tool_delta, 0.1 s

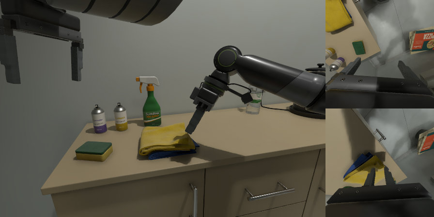R 76 194 435, -47 88 -3, -35 -22 -91, 26. L -225 20 324, -15 99 -4, -37 -9 -92, 110. Camera 286, -1 29 96, 100 4 0

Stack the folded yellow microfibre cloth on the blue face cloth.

R471486500503511488500 L500500500
